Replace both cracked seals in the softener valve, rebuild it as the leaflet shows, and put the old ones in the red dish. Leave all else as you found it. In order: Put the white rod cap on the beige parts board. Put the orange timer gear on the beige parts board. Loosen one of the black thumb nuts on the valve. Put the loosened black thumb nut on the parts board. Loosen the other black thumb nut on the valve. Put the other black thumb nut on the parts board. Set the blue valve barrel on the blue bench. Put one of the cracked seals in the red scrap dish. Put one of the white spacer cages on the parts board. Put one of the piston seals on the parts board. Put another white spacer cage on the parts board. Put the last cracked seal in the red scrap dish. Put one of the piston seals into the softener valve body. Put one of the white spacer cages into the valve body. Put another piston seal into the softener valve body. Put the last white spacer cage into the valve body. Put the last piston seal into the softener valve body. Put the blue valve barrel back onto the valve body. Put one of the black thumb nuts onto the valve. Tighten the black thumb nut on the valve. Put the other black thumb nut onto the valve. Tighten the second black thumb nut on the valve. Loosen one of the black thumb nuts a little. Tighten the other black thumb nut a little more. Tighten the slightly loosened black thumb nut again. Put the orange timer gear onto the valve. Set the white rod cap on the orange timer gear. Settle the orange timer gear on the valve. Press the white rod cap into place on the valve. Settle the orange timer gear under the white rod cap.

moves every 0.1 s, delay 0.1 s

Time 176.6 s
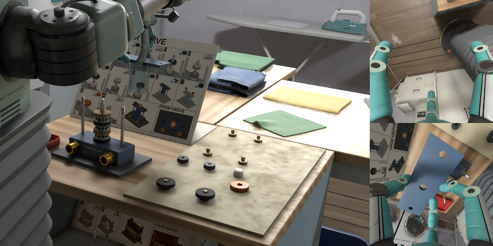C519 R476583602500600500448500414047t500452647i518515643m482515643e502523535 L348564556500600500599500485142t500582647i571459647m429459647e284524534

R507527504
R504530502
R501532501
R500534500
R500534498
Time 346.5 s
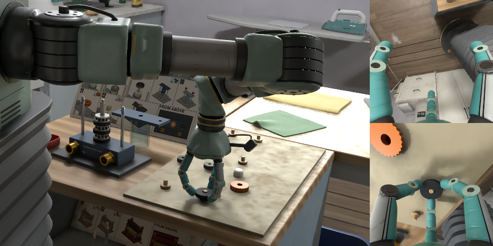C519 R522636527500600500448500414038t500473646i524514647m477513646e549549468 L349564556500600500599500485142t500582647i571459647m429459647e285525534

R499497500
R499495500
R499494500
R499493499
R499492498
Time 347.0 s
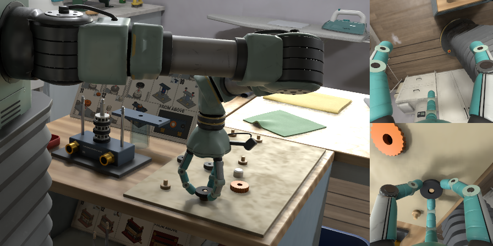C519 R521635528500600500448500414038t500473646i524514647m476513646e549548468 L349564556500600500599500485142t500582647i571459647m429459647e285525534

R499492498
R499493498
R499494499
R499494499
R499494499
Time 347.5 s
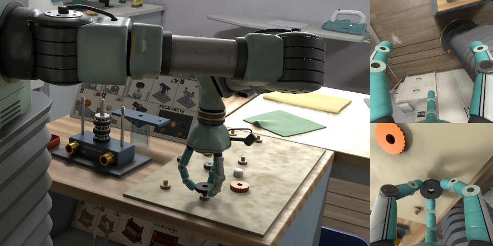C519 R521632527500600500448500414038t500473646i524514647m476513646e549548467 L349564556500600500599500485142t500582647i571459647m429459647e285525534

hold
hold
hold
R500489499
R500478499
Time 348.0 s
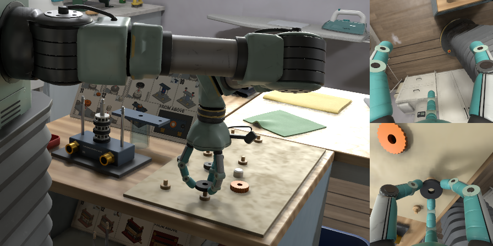C519 R521631527500600500448500414038t500473646i524514647m476513646e549547467 L349564556500600500599500485142t500582647i571459647m429459647e285525534

R497466502
R491461506
R483461514e498487518
R475466521
R470470526
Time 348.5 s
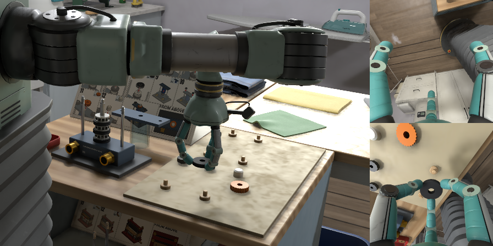C519 R516615531500600501448500414038t500473646i524514647m476513646e549543470 L349564556500600500599500485142t500582647i571459647m429459647e285524534

R467473528
R466474528e491483544
R465474529
R466473528
R466472528
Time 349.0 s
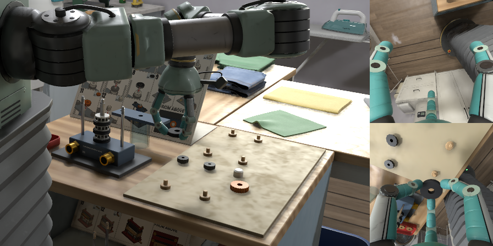C519 R501604544500600500448500414038t500473646i524514647m476513646e544536488 L349564556500600500599500485142t500582647i571459647m429459647e285524534

R467473528
R467476529
R467480531
R466484532
R463488532e472489542
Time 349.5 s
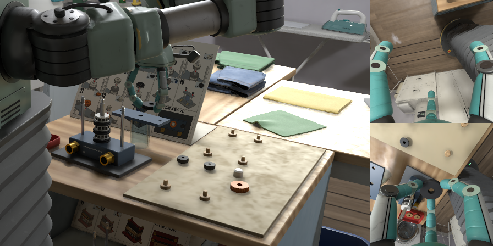C519 R485594557500600500448500414038t500473646i524514647m476513646e534530506 L348564556500600500599500485142t500582647i571459647m429459647e285524534

R461492531
R461495532
R461496532
R461498532
R462500530
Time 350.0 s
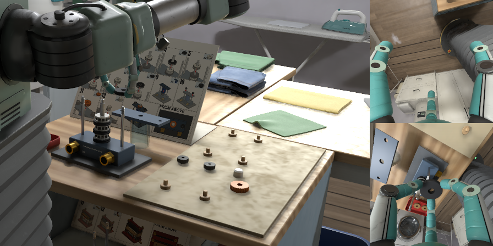C519 R467592571500600500448500414038t500473646i524514647m476513646e519527524 L348564556500600500599500485142t500582647i571459647m429459647e285525534

R468505524
R477510518
R488514509
R496514503
R500509499
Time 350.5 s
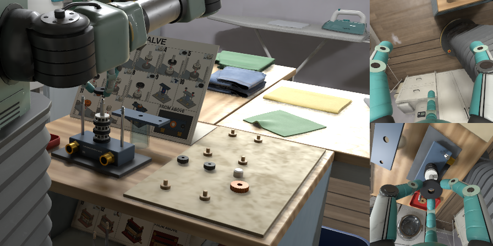C519 R456597579500600500448500414038t500473646i524514647m476513646e509530532 L348564556500600500599500485142t500582647i571459647m429459647e285525534

hold
hold
R501499499
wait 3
R501499498
R502499498i490492496m510496497
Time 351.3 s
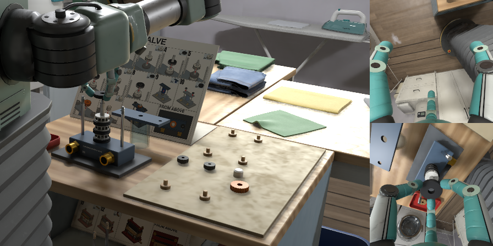C519 R457598579500600500448500414038t500473646i524514647m476513646e509531532 L348564556500600500599500485142t500582647i571459647m429459647e285525534

hold
hold
hold
hold
R500501498
R500502498
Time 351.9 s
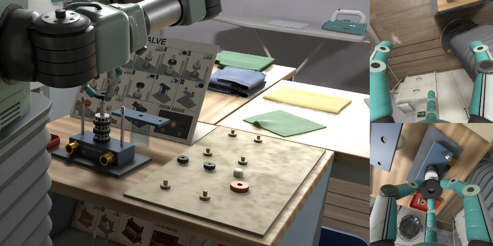C519 R457598579500600500448500414038t500473646i524513647m477514646e510531532 L348564556500600500599500485142t500582647i571459647m429459647e285525534

R500503498
R501503499
R501503499i489494496m509495497
R501503499
R500502499
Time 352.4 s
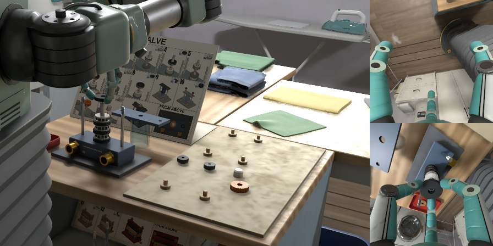C519 R457600579500600500448500414038t500474646i524514647m477514646e510532532 L348564556500600500599500485142t500582647i571459647m429459647e285525534

R500502499
R500502499
R500503498
hold
hold
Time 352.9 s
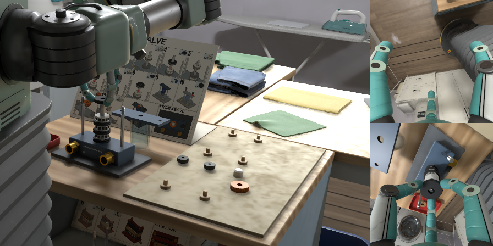C519 R457601579500600500448500414038t500474646i524514647m477514646e510533532 L348564556500600500599500485142t500582647i571459647m429459647e285525534

R501499499
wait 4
R500500499
Rt500507498m509494496
R500501499
R500501498
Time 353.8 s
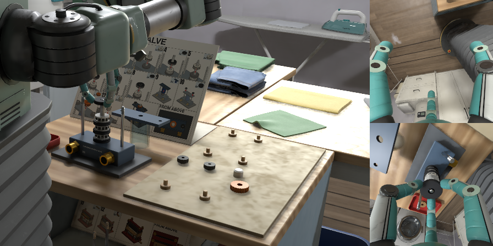C519 R457602579500600500448500414038t500473646i524514647m477513646e510533533 L348564556500600500599500485142t500582647i571459647m429459647e285525534

R500502498
R500503498
R501499499t500510497i487492495m511494496
Rt500511496i486492494m512494495
R500499499
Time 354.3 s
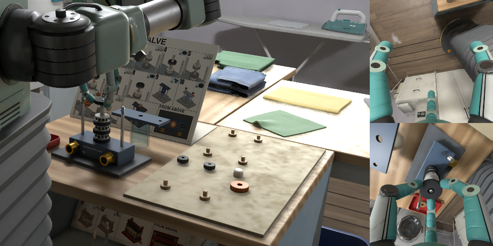C519 R457602579500600500448500414038t500473647i524513647m477513646e510533533 L348564556500600500599500485142t500582647i571459647m429459647e285525534

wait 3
Rt500509497i488493495m510494496
Rt500508497i489494496m508495497
hold
Rt500510497i488493495m510494496
R501498499t500511496i486492494m512494495
hold
Rt500508497i490494496m508496497
R500497497
hold
hold
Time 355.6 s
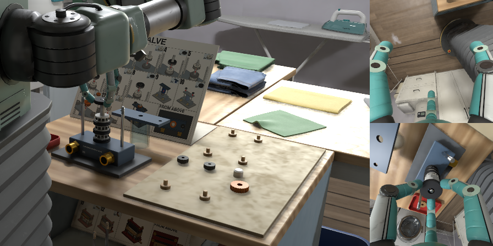C519 R457602579500600500448500414038t500473646i524514647m477513646e510533532 L348564556500600500599500485142t500582647i571459647m429459647e285525534

R500500498
hold
R500501499
hold
R500501499
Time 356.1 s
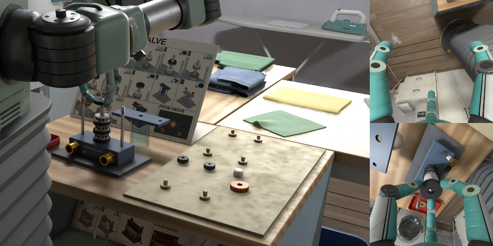C519 R457602579500600500448500414038t500473646i524514647m477513646e510533533 L348564556500600500599500485142t500582647i571459647m429459647e285525534

hold
R501501499
Rt500509497i488492495m510494496
R501499499t500510496i486491494m512493495
R500498500
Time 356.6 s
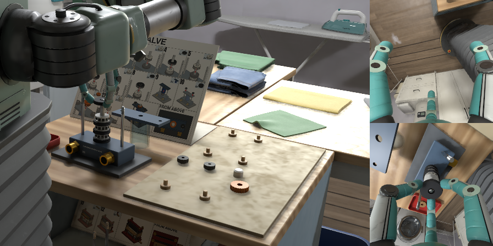C519 R457603579500600500448500414038t500473646i524514647m477513646e510534533 L348564556500600500599500485142t500582647i571459647m429459647e285525534

Rt500508498i489493496m508495497
R500499499
hold
R500500499
R500501499
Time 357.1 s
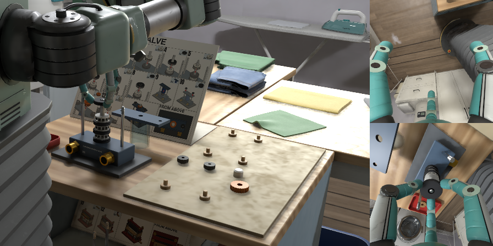C519 R457602579500600500448500414038t500473647i524514647m477513646e509534533 L348564556500600500599500485142t500582647i571459647m429459647e285525534

hold
R500501498
R500501498
hold
R500501499
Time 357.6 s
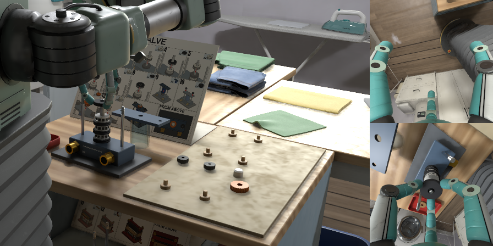C519 R456603579500600500448500414038t500473647i524514647m477513646e509534533 L348564556500600500599500485142t500582647i571459647m429459647e285525534

R501501499
hold
R501501499
hold
R500501499
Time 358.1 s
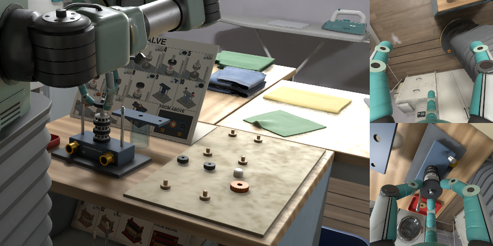C519 R457604579500600500448500414038t500473647i524514647m477513646e510535533 L348564556500600500599500485142t500582647i571459647m429459647e285525534

hold
R500501498
hold
R500501499t501508497m508496498
hold
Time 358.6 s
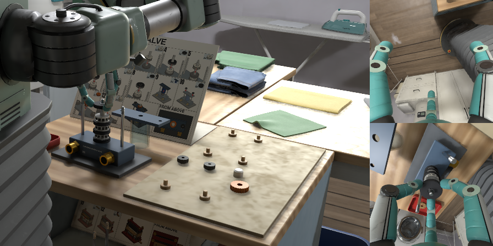C519 R457605579500600500448500414038t500473647i524514647m477513646e510535533 L348564556500600500599500485142t500582647i571459647m429459647e285525534

R500501499
hold
R501501498
hold
R501501498
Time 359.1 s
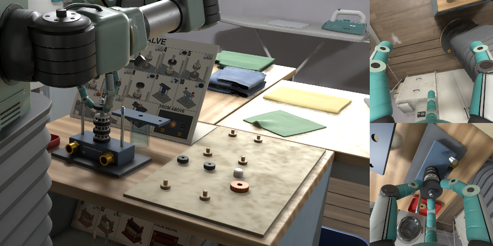C519 R457605579500600500448500414038t500474647i524514647m476513647e510535533 L348564556500600500599500485142t500582647i571459647m429459647e285525534

R500501499
hold
R500500499
hold
R500501499
hold
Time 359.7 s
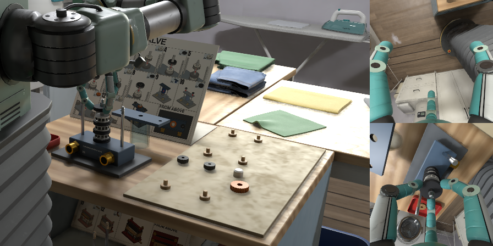C519 R457606579500600500448500414038t500474647i524514647m476513647e510536533 L348564556500600500599500485142t500582647i571459647m429459647e285525534

R500501499
hold
R501501498
hold
R501501498
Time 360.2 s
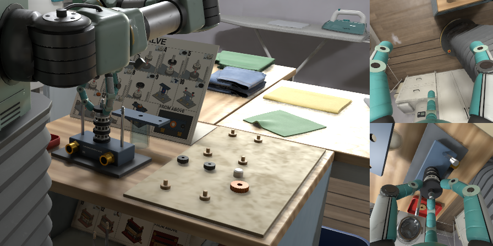C519 R457607579500600500448500414038t500474647i524514647m476513647e510537533 L348564556500600500599500485142t500582647i571459647m429459647e285525534

R500500499
R500500499
R500500499
R500501498m509496496
hold
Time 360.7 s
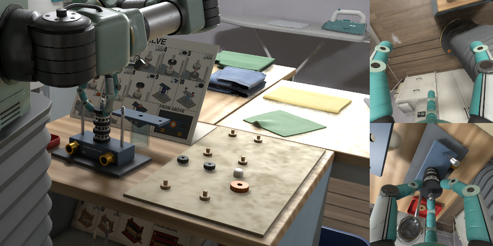C519 R457608579500600500448500414038t500474647i524514647m476513647e510537533 L348564556500600500599500485142t500582647i571459647m429459647e285525534

R500501499
R501501499
hold
hold
R500500498
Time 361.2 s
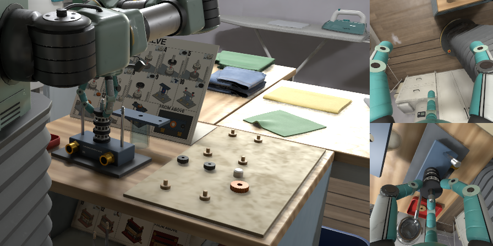C519 R457609579500600500448500414038t500473647i524514647m477513646e510537533 L348564556500600500599500485142t500582647i571459647m429459647e285525534

R500501498
hold
R501501499
hold
R500501499
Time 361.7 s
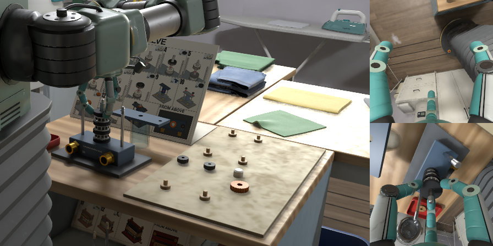C519 R457610579500600500448500414038t500473647i524514647m477513646e510538533 L348564556500600500599500485142t500582647i571459647m429459647e285525534

hold
R500500499
R501500499
R501501498
Rm510495496
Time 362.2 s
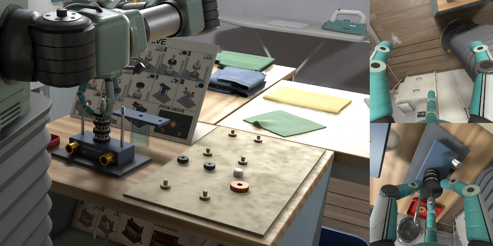C519 R457610579500600500448500414035t500475646i523513646m478513646e509538533 L348564556500600500599500485142t500582647i571459647m429459647e285525534

R500501498i490495496
Rt500508497i489494495m510495496
Rt500506498i491496497m508496498
Rt500507498i490495496m509495497
Rt500508497i488494495m511494496
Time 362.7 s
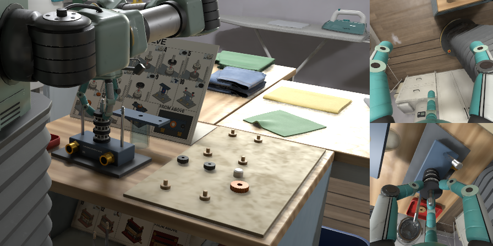C519 R457610579500600500448500414031t500476646i521511646m479511645e510539533 L348564556500600500599500485142t500582647i571459647m429459647e285525534

Rt500507498i490495496m509496497
Rt500508497i488495495m511495496
R500499499m511494495
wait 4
Rt500507497i490496496m509496496
Rt500503499i496498499m504498499
Rt500499500i501500500m500501500
Rt500498500i502501500m498501500
Rt500497500i502502500m497502500
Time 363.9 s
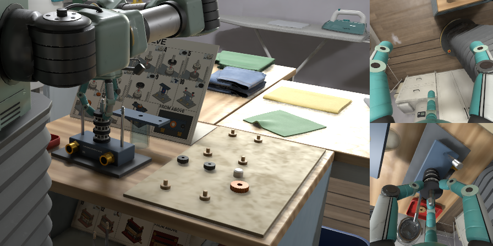C519 R456610579500600500448500414034t500475646i523511646m478512645e509539533 L348564556500600500599500485142t500582647i571459647m429459647e285525534

R501499498t500496500i503502500m496502500
Rt500491500i507505500m493505500
Rt500492501m494504501
Rt500494501i505504501m495504501
hold
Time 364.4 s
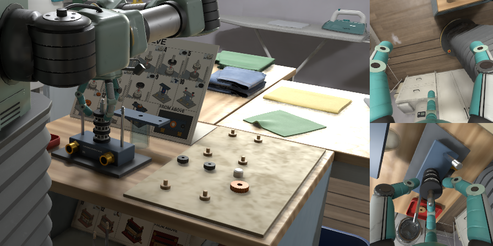C519 R457611579500600500448500414053t500465647i530517646m470517646e510539533 L348564556500600500599500485142t500582647i571459647m429459647e285525534

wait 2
R500490499t500499500i501501500m499501500
R500481499t500498500i502501500m498501500
R500469499
R501463499t500497500i502501500m497501500
R505463503m498501500
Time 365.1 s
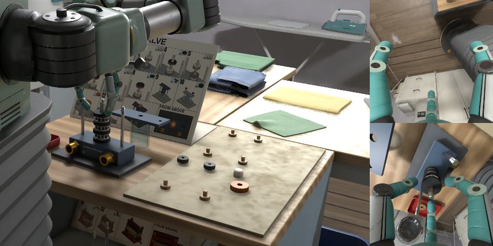C519 R457605579500600500448500414058t500463647i532518647m468519646e510535533 L348564556500600500599500485142t500582647i571459647m429459647e285525534

R509469508t500496500i503502500m497502500
R515480515t500495500i505503500m496503500
R521489521t500497500i503502500m497502500
R526496526t500494500i506504500m494503500
R529499529t500497500i503502500m496502500
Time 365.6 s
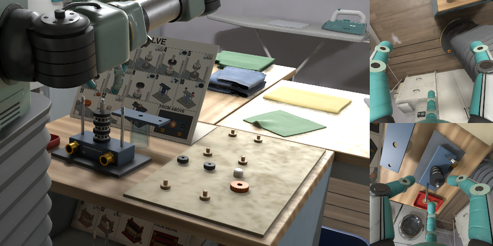C519 R462593585500600500448500414069t500457647i537521647m463521646e508528532 L348564556500600500599500485142t500582647i571459647m429459647e285525534

R529501531t500492500i508504500m492504500
R528502531t500497500i503502500m497502500
R526506528t500491500i508505500m492505500
R523511523t500496500i503502500m497502500
R517519517t500494500i506503500m494503500
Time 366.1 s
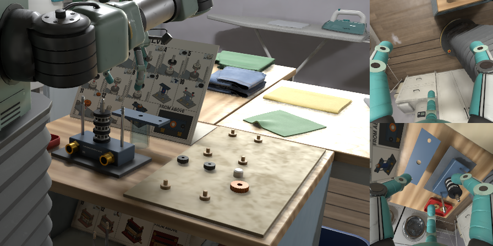C519 R474595600499600500448499414089t500447647i545526647m455526647e503531536 L348564556500600500599500485142t500582647i571459647m429459647e285525534

R511526511t500496500
R506531505m497502500
R503531500t500498500i502501500m498501500
R502526498
R501519498
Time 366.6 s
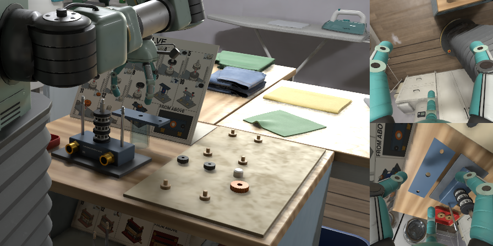C519 R477607605500600500448500414098t500443647i549528647m450529647e502539538 L348564556500600500599500485142t500582647i571459647m429459647e285525534

R501510498
hold
hold
hold
hold
R500502497
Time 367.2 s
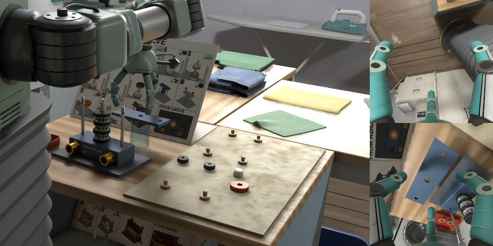C519 R477612605500600500448500414099t500442647i550529647m450529647e502541538 L348564556500600500599500485142t500582647i571459647m429459647e285525534

R500506497t500501500m501500500
R500512497i499500500
R500515497i501501500
R499516497t500504500i496498500m505497500
R498515497t500501500i499499500m501499500
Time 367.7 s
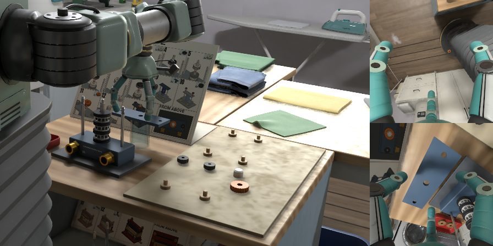C519 R477617604500600500448500414097t500444647i549529647m452528647e502544538 L348564556500600500599500485142t500582647i571459647m429459647e285525534

R498511497t500504500i495497500m505497500
R499507498t500499500i501500500m498501500
R500503498t500498500
hold
hold
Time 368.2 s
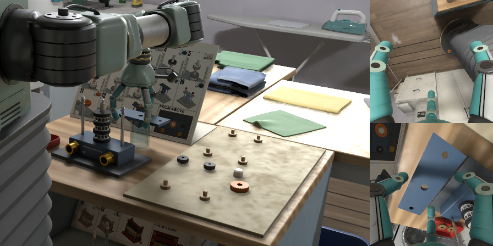C519 R477621604500600500448500414096t500444647i548528647m451528647e502546538 L348564556500600500599500485142t500582647i571459647m429459647e285525534

hold
Rt500505500i497498500m504497500
hold
Ri497498500m504498500
Rt500503500i496498500m505498500
Rt500504500m505498500
Rt500504500i496498500m504497500
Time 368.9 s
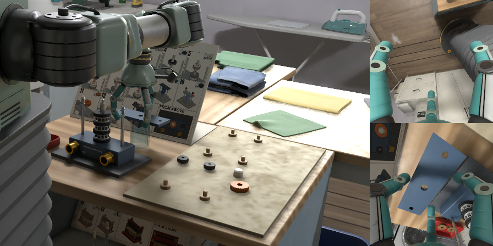C519 R477621604500600500448500414085t500449647i544525647m457525647e502546538 L348564556500600500599500485142t500582647i571459647m429459647e285525534

R500499498t500499500i496498500m504497500
Ri496498500m504497500
Ri496498500m504498500
Ri495498500m504498500
Ri495497500m504498500
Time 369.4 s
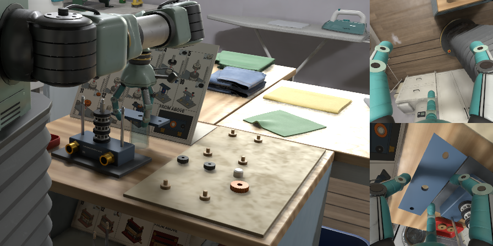C519 R477621603500600500448500414077t500449647i539522647m463521647e502546538 L348564556500600500599500485142t500582647i571459647m429459647e285525534

Ri495497500m504497500
Ri495497500m504497500
Ri495497500m504497500
Ri495497499m500500499
Ri495497499m499501500
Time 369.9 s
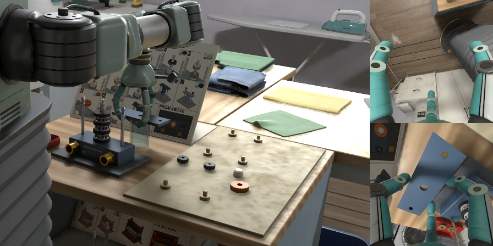C519 R477621603500600500448500414068t500449647i532519647m467519647e502546538 L348564556500600500599500485142t500582647i571459647m429459647e285525534

Ri495496500
Ri495497500
Rt500504499i497497498m504497499
Rt500511498i489493495m513492496
R500495498t500518497i482488492m520488493
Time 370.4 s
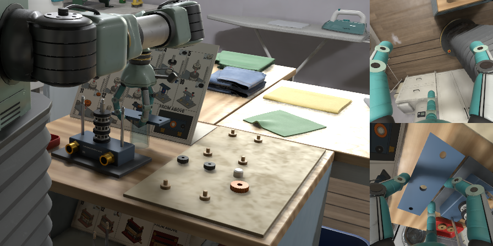C519 R477621603500600500448500414066t500449647i528517647m467519647e502546538 L348564556500600500599500485142t500582647i571459647m429459647e285525534

R500488498t500520497i481486491m518488493
R500478498t500523496i483484492m513489495
R500470497i489484494m507489497
R500465497t500522497i492483495
R499463497i492482494m506488496
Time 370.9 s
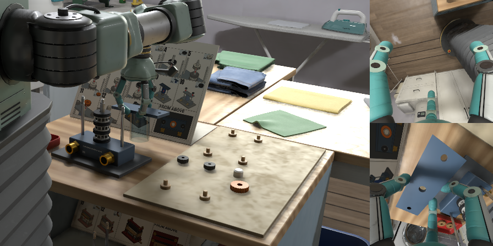C519 R477613603500600500448500414051t500450646i519517644m479516644e503541538 L348564556500600500599500485142t500582647i571459647m429459647e285525534

R499464497
R499465498t500522496i493481493m505487496
R499466498
R499465498i494481494m504488497
R499464498
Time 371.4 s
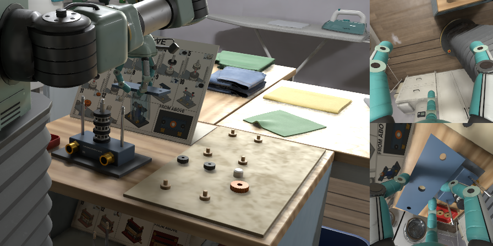C519 R476598603500600500448500414051t500449646i519515644m479514644e503532537 L348564556500600500599500485142t500582647i571459647m429459647e285525534

R499463497i494481494m502488497
R499465497
R500469497i495481494m501488497
R500475497
R500480498
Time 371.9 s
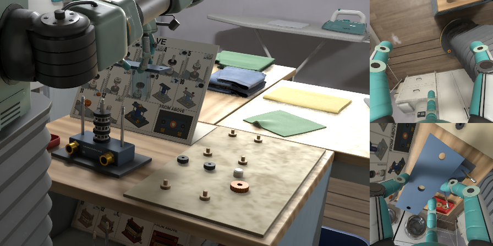C519 R476583602500600500448500414052t500448646i520514645m479513644e501523535 L348564556500600500599500485142t500582647i571459647m429459647e285525534

R500486498m500487497
hold
hold
hold
R496499493i496483495m500487498
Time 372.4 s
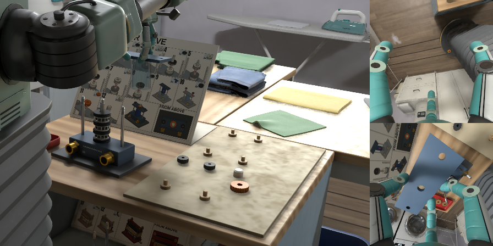C519 R476579602500600500448500414052t500447646i520514645m479513644e500521535 L348564556500600500599500485142t500582647i571459647m429459647e285525534

R491499487
R485498479501499500500
R481497474
R479497472502499501500
R480497473
